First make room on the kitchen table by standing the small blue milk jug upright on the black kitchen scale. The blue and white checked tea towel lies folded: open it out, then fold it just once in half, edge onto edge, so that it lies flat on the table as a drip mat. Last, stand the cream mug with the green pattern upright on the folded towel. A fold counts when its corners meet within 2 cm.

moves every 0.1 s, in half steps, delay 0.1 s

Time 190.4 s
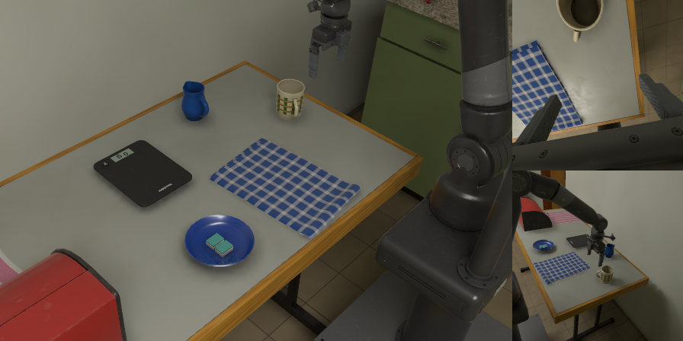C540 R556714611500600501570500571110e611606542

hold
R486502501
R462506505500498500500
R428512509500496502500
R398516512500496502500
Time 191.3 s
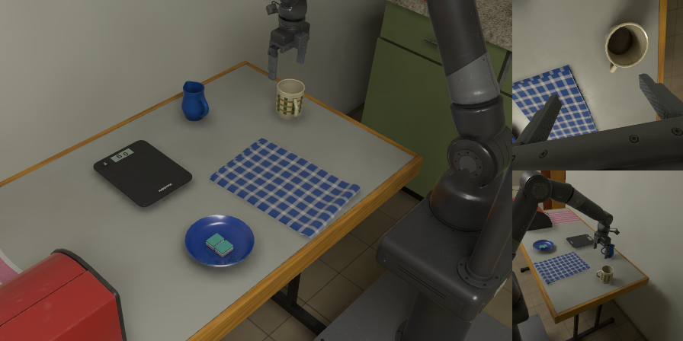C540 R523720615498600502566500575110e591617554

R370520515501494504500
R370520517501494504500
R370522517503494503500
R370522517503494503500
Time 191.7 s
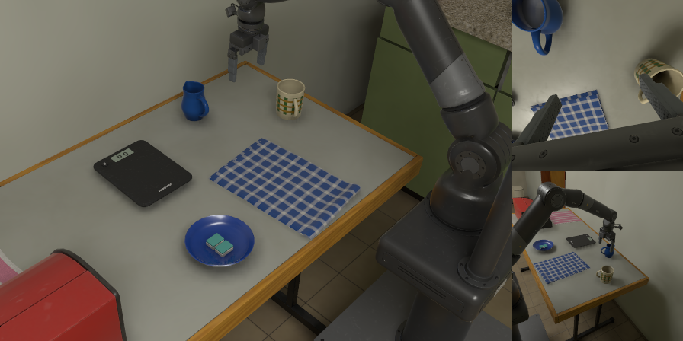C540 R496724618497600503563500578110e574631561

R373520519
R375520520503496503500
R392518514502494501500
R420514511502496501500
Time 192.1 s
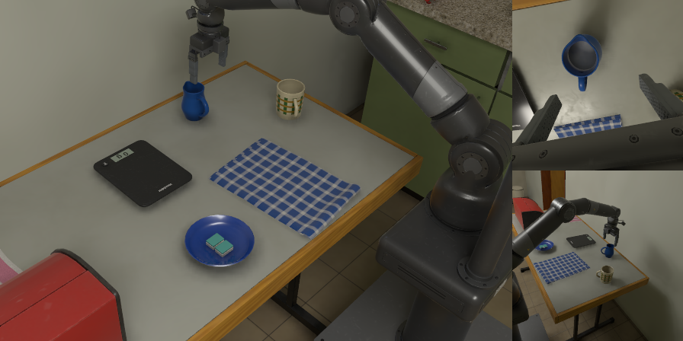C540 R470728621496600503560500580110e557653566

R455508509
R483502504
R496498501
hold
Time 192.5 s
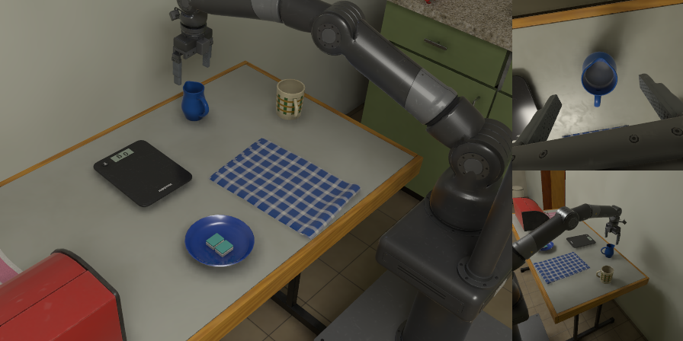C540 R464729622495600504560500580110e553661566

hold
R502512500
R504528501498504499500
R504548501497508497500
R502560501497510497500
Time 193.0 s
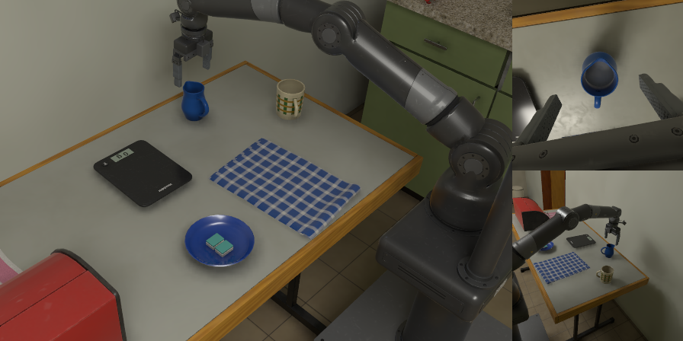C540 R465733622496600503561500579110e552663567

R502566500498508499500
R502562501
R500558502500502498500
R498556500
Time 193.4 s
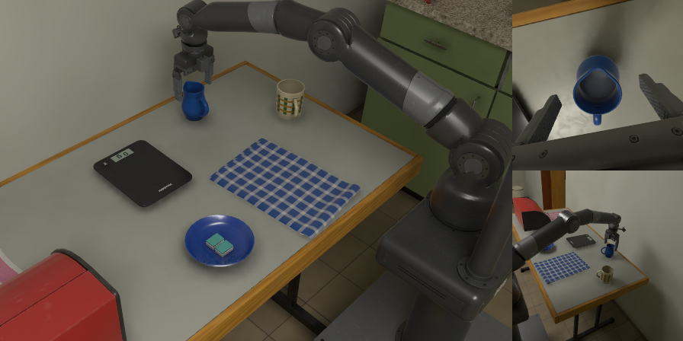C540 R465746622497600502565500576110e550668568

R498552500
R498544500
R500530500
hold
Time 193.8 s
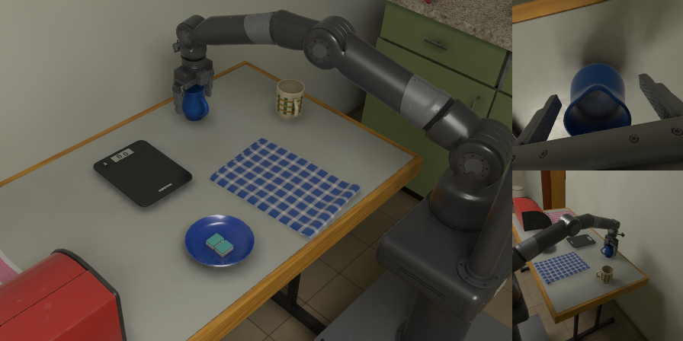C540 R465756622498600502565500576110e549673569

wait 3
R500498500500500500460
R500500500500500500460
R500500500500500500460
hold
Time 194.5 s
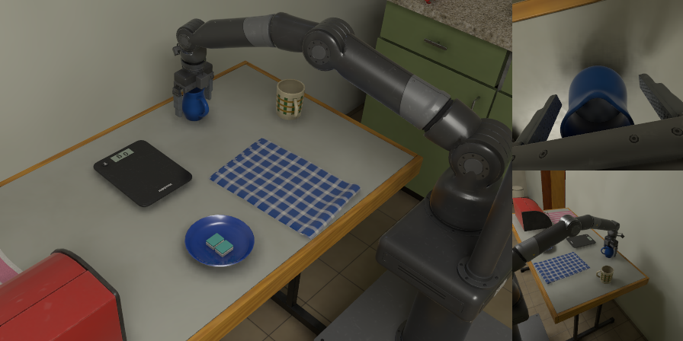C540 R465757622498600502565500576110e549673569

R500498500500500500463
hold
hold
hold
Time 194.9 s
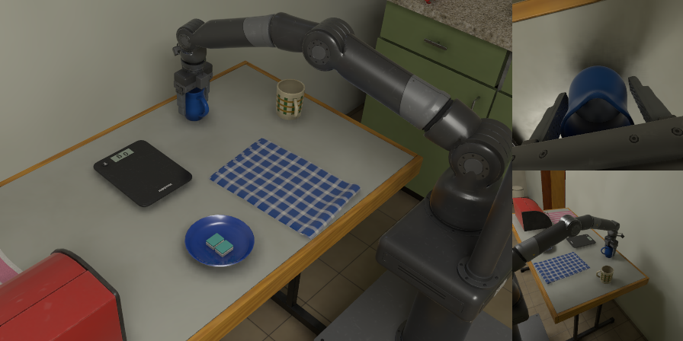C540 R465757622498600502565500576075e549673569

hold
hold
R500500500500500500494
hold
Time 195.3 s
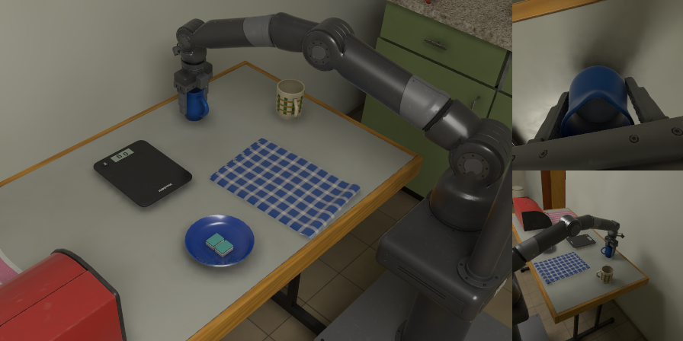C540 R465757622498600502565500576074e549673569

hold
R500484500
R500464500
R500442500
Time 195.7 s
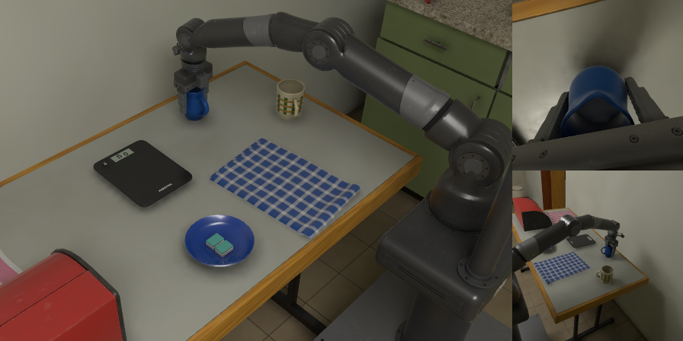C540 R465754622498600502565500576074e549672569

R500432498
R493434481500496500500
R484440459500492500500
R472464429500486500500
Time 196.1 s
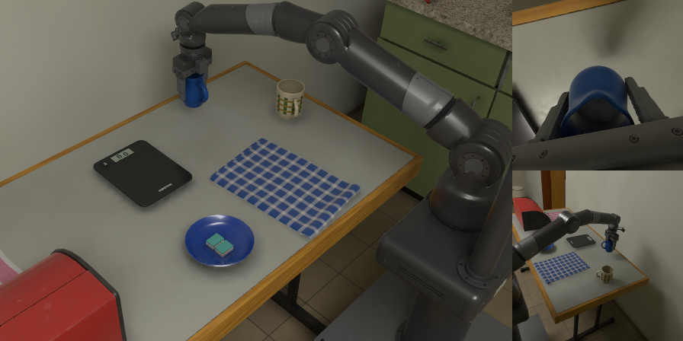C540 R463742618498600502563500578074e550665566

R466484410500480500500
R462498396500478500500
R463496398500478500500
R463496398498478500500
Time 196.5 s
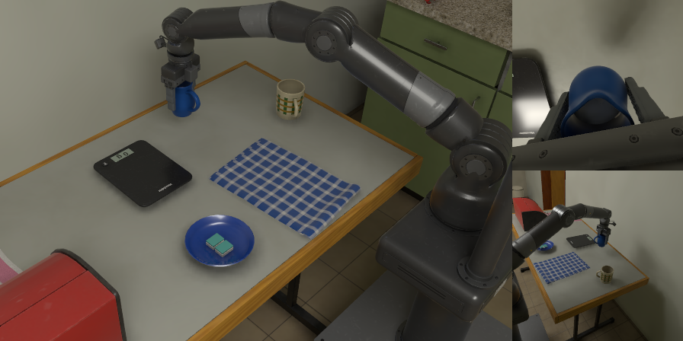C540 R456740598497600502551500586074e547660557

R462496396498478500500
R462496396500478500500
R462496396500478500500
R463498398500480500500
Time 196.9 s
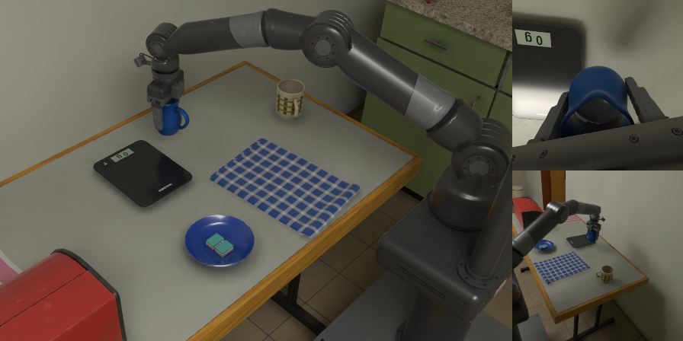C540 R448740576497600501536500593074e544659547

R463498398500480500500
R461502398500478500500
R465506406498480500500
R472526427498484500500
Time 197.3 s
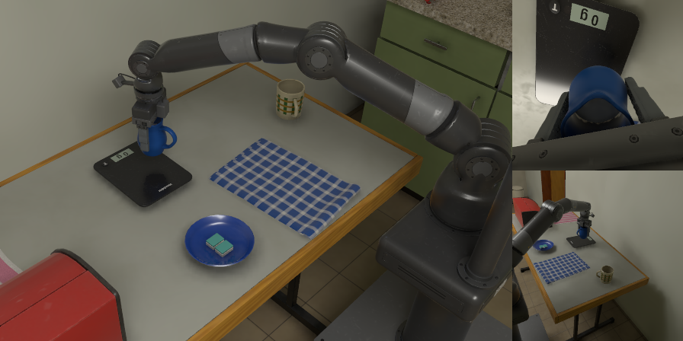C540 R441741555497600501522500597074e540662538

R482542451500490500500
R492548475500494500500
R498536490
R500520500
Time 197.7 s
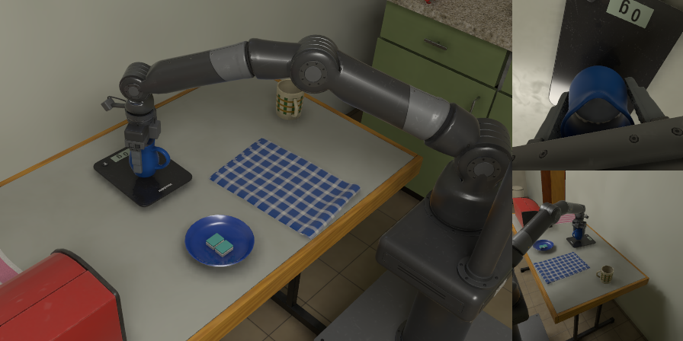C540 R438750549497600500517500599074e537666535

hold
hold
hold
hold
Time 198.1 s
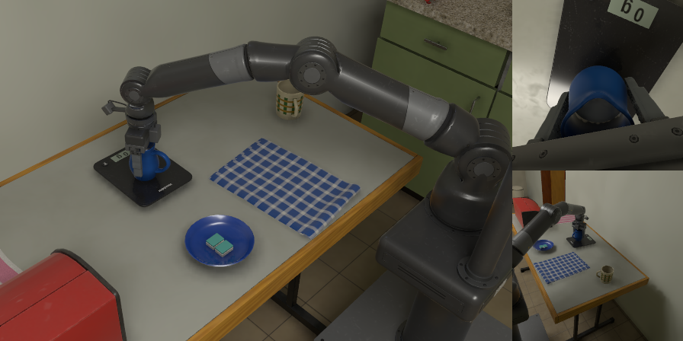C540 R438751548497600500517500599074e537667535

hold
R500502500
R500506500
R500510500
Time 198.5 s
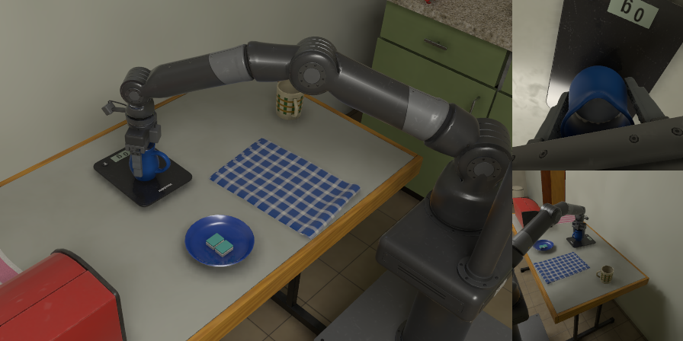C540 R438752549497600500517500599074e537667535

R502510500
R502510500
R500496500
hold
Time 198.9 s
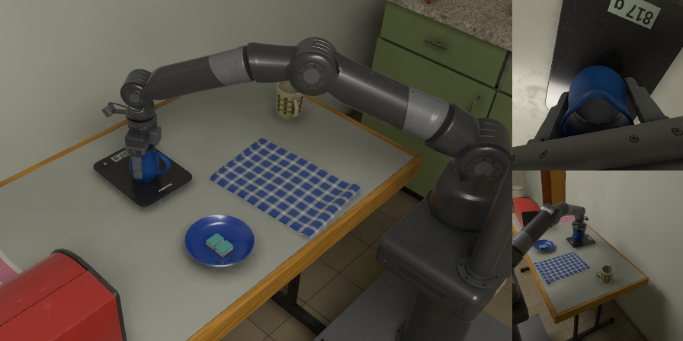C540 R438753548497600500517500599074e536668535

hold
hold
hold
hold
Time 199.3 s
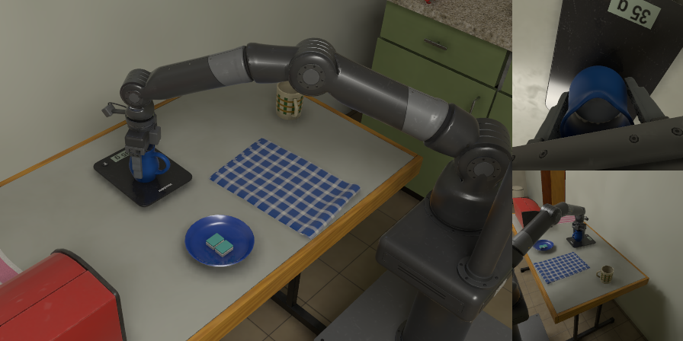C540 R438753548497600500517500599074e536668535

R502500500500500500526
hold
hold
hold
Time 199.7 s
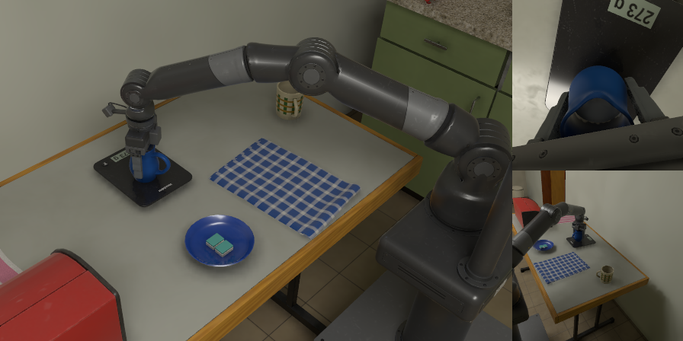C540 R438753548497600500517500599078e536668535

hold
hold
hold
hold
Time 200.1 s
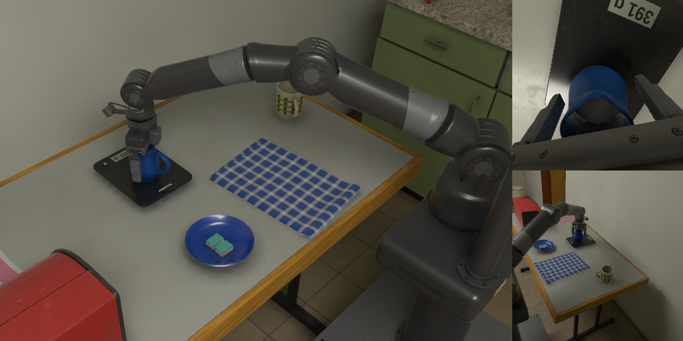C540 R438753548497600500517500599100e536668535

hold
hold
R500476500500500500510
R502448501
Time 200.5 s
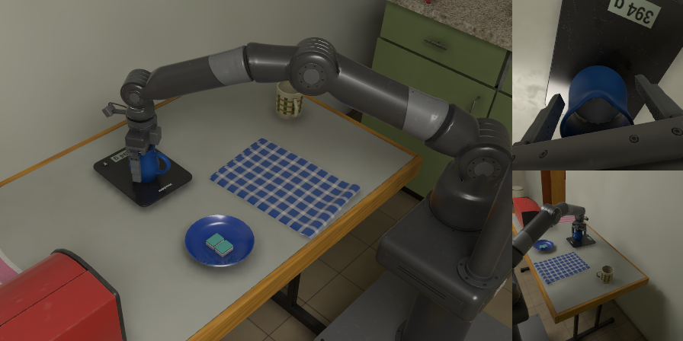C540 R438751548497600500517500599100e537667535

R512414507500502500500
R525400517500506500500
R551410539500514500500
R574438560500520498500
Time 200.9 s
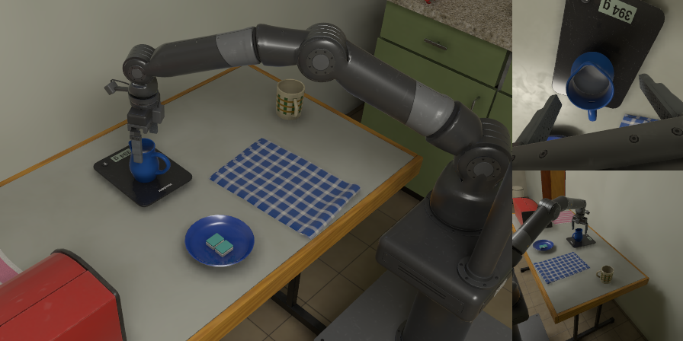C540 R444733552497600500522500598110e543654536

R593466576500524498500
R598486579500526498500
R600496583500526498500
R600498583500526498500
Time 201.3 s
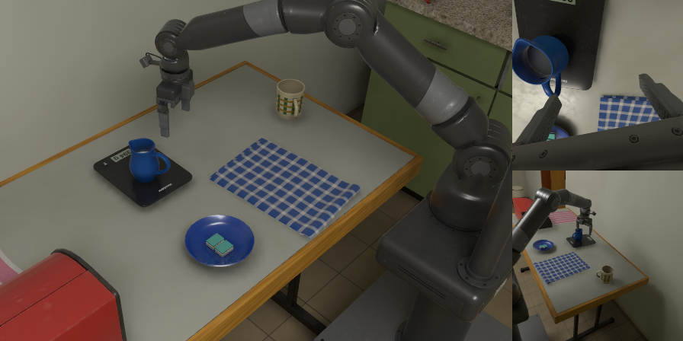C540 R463729569497600501539501592110e556638543

R600496583500526498500
R600496583500528498500
R598496583500528500500
R598496581500526500500
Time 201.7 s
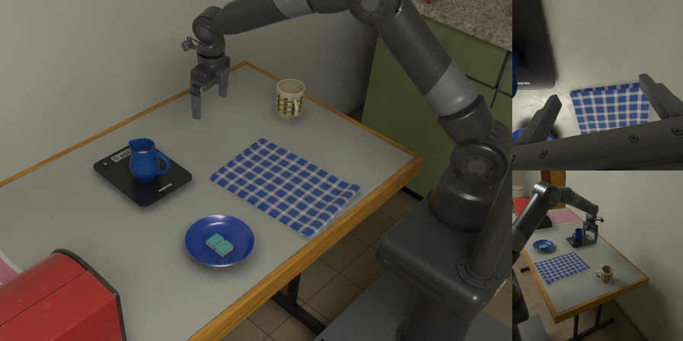C540 R484728586498600501556501583110e568628547

R600498581500526498500
R598498581500526498500
R598496583500526498500
R598496583500526498500
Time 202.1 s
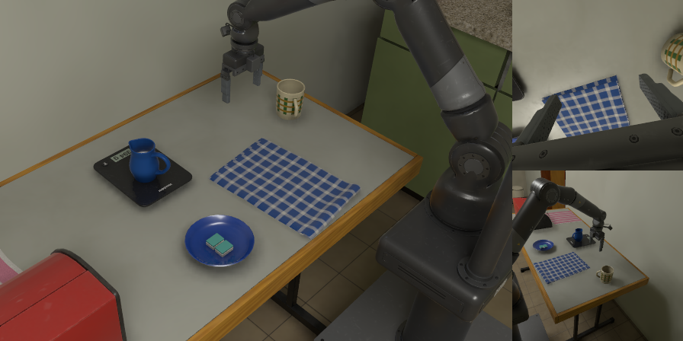C540 R504728604499600501571501571110e578623552

R598496583500526498500
R598498581500526498500
R596496580500526498500
R592498574500526498500
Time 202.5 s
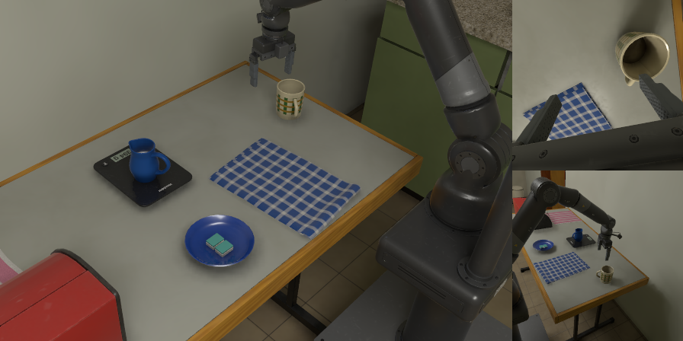C540 R524727621500600500583500556110e586621557

R572498561500520500500
R549498542500514500500
R526498521
hold
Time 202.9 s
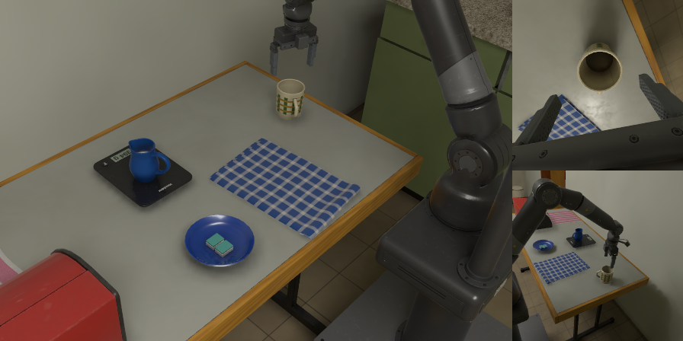C540 R536727631500600500589500546110e590620560

hold
hold
hold
R500518500500502500500
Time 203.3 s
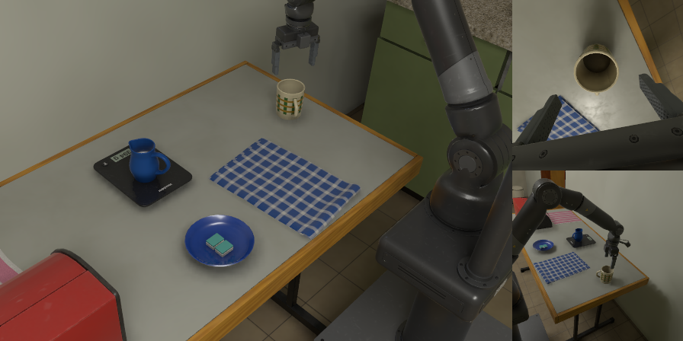C540 R536727631500600500589500547110e590620560

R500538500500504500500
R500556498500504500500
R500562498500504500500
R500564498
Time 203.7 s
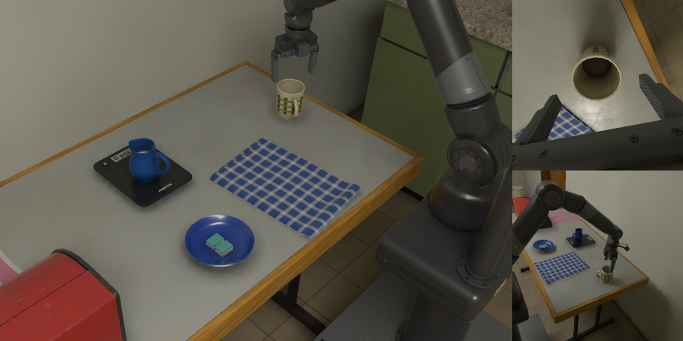C540 R536737630500600500590500544110e587624563

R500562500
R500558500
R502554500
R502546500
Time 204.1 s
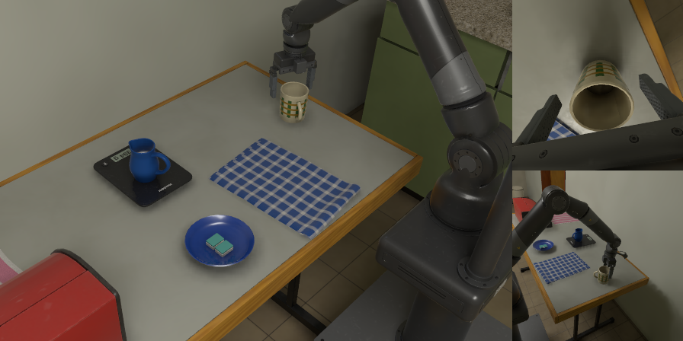C540 R536750630500600500590500544110e583629567

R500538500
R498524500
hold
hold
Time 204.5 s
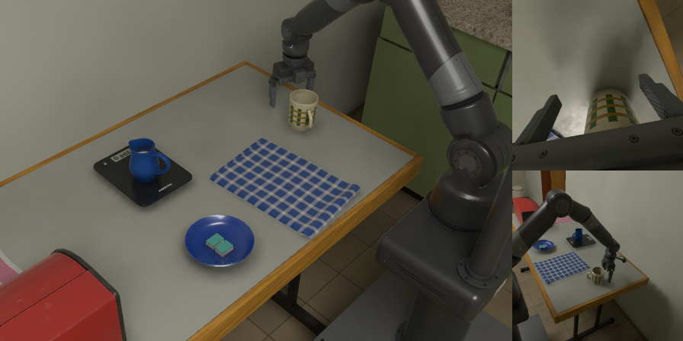C540 R536755631500600500590500544110e581631569

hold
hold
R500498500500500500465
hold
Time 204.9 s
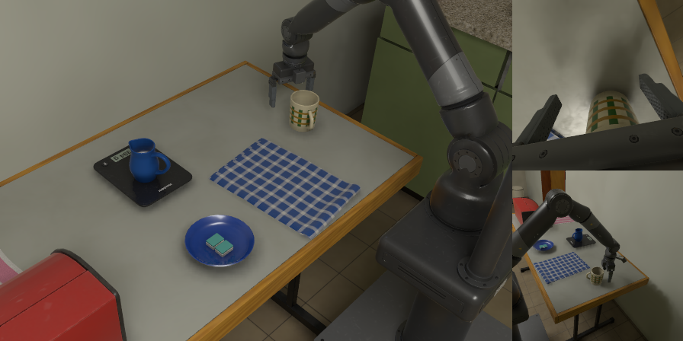C540 R536755631500600500590500544110e582631569

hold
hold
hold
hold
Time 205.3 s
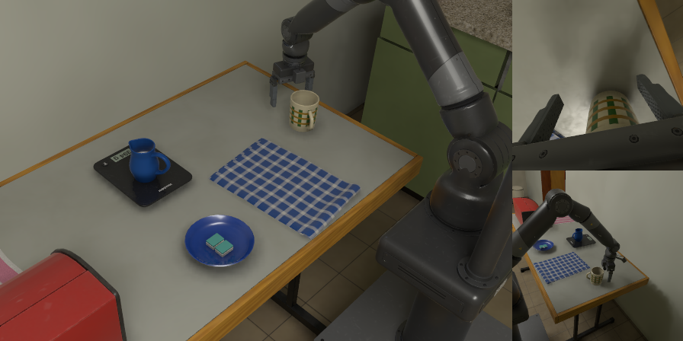C540 R536755631500600500590500544095e582631569

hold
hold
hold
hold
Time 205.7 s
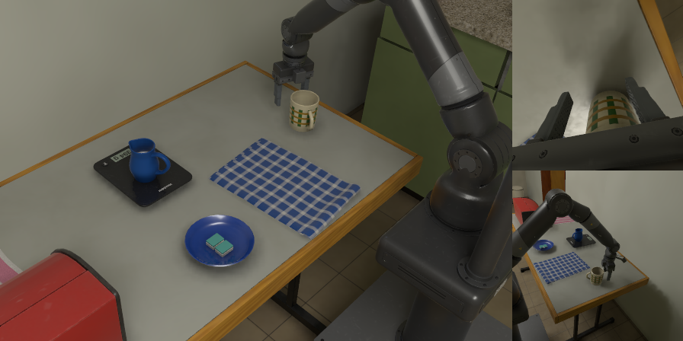C540 R536755631500600500590500544075e582631569

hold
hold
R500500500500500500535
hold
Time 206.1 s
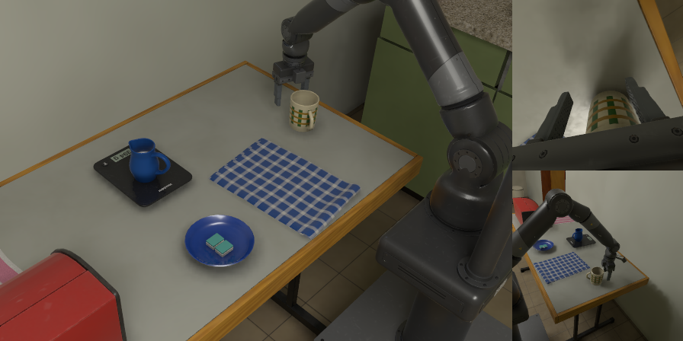C540 R536755631500600500590500544075e582631569

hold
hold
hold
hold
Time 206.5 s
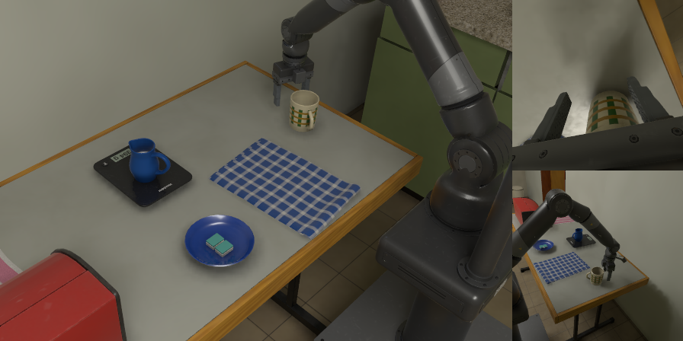C540 R536755631500600500590500544089e582631569

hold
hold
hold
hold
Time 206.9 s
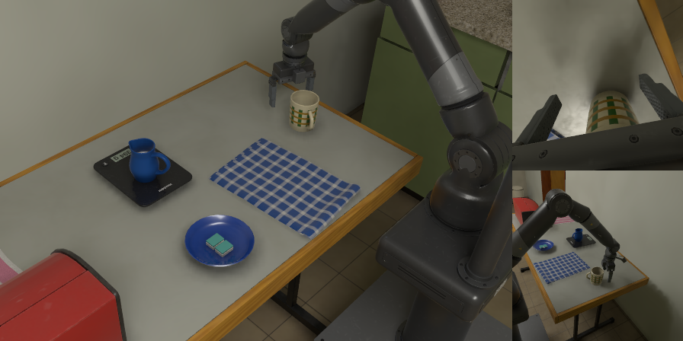C540 R536755631500600500590500544110e582631569

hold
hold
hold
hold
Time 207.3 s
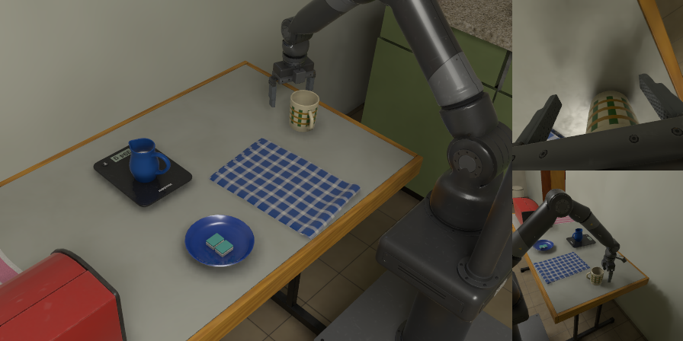C540 R536755631500600500590500544110e582631569

R504500493
R512500481
R517498469
R522498464
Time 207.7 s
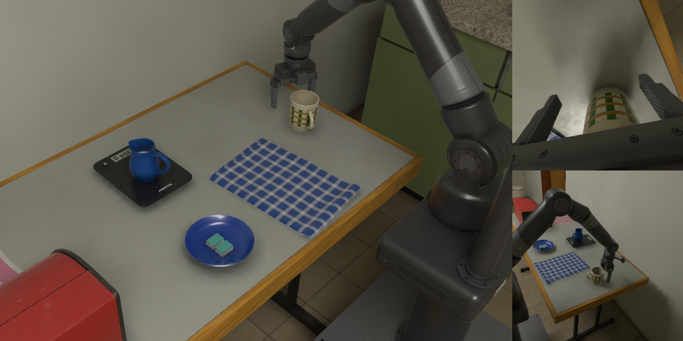C540 R538755627500600500590500544110e583629567

R524500461
R525500461
R524500463
R521498468
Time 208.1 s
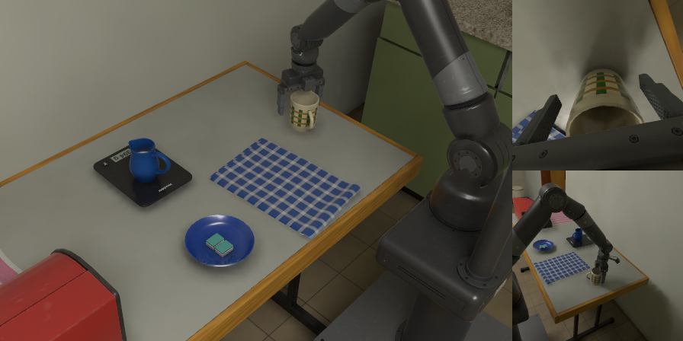C540 R543755619500600500590500544110e586624563

R515500476
hold
hold
R500500500
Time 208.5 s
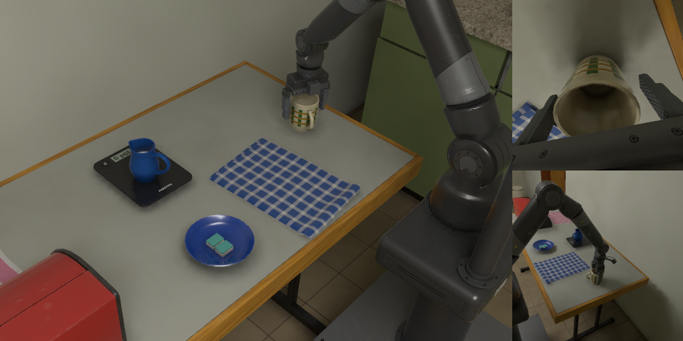C540 R545755616500600500590500544110e587623561

hold
R500500500500500500465
hold
hold
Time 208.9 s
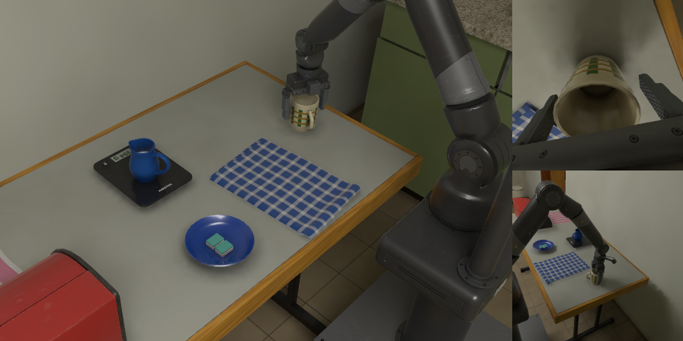C540 R545755616500600500590500544110e587623561

hold
hold
hold
hold
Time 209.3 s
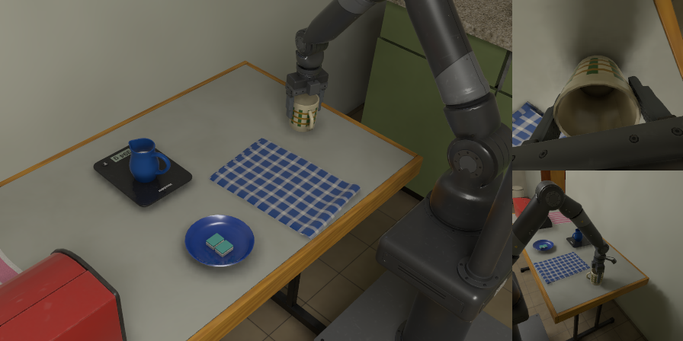C540 R545755616500600500590500544082e587623561

hold
hold
R500500500500500500493
R500500500500500500504
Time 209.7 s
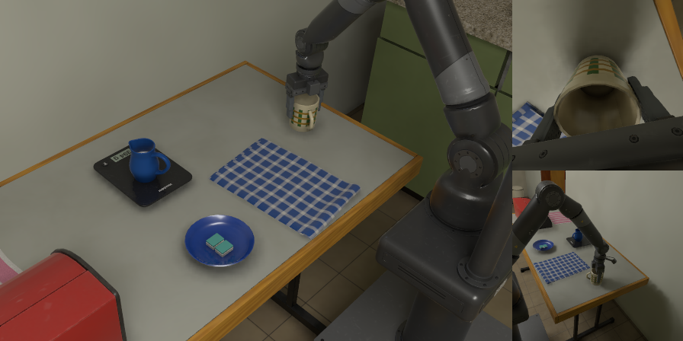C540 R545755616500600500590500544082e587623561

hold
hold
hold
hold
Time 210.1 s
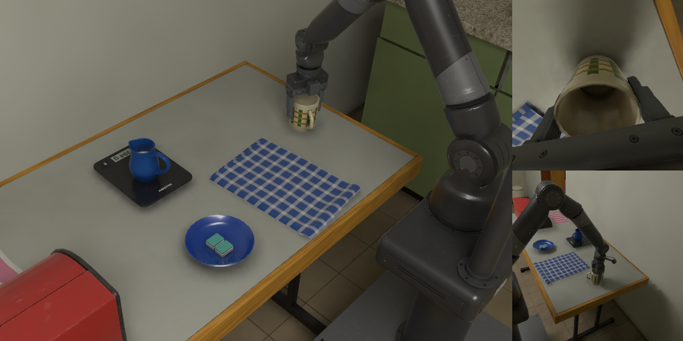C540 R545755616500600500590500544082e587623561

hold
hold
R500480498
R500458498
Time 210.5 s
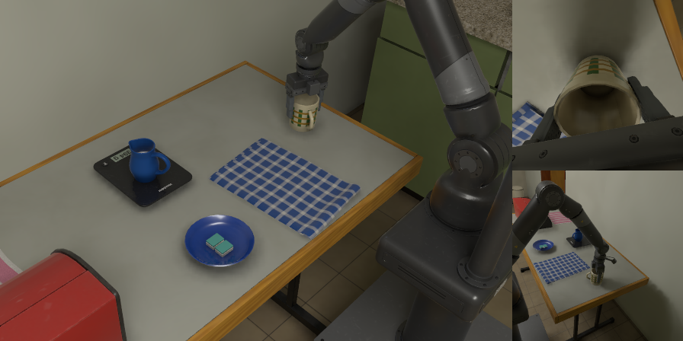C540 R545754616500600500590500544082e587622561

R500438500
R497430497
R479436474500498500500
R461450448500496500500
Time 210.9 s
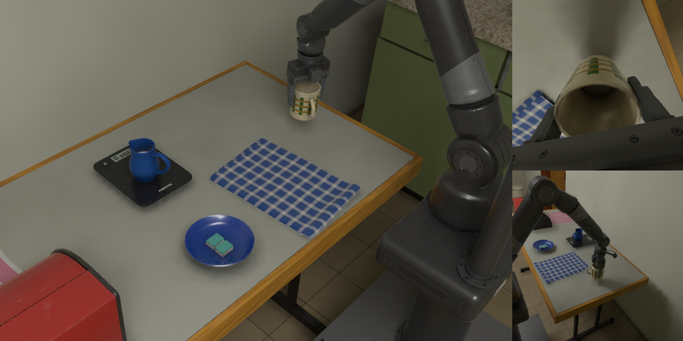C540 R543741614500600500590500544082e591617555

R444472423500494500500
R433488411500492500500
R427498404500490500500
R427500404500490500500
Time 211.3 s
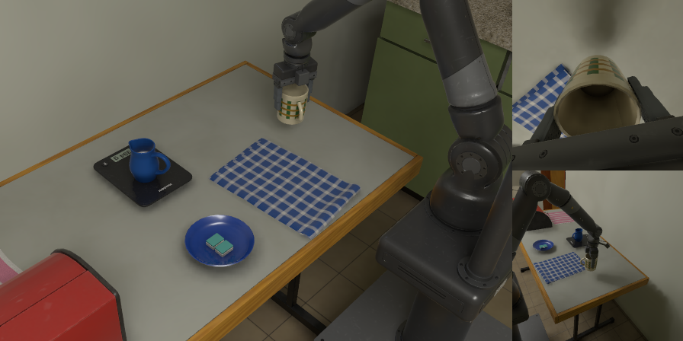C540 R530738597500600500587500549082e589615546

R429498404500492500500
R429498404500492500500
R427498404500492500500
R427498404500490500500
